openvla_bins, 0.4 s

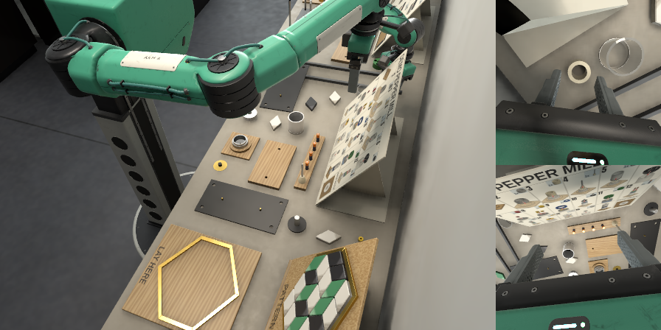R 273 -229 998, 9 64 76, -37 73 -57, 110. L 462 -245 1343, -9 71 70, -49 -64 59, 50. Base. Camera 975, -10 -64 -77

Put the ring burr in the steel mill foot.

128 128 128 128 128 128 255 128 132 132 128 128 128 116 128 128 128
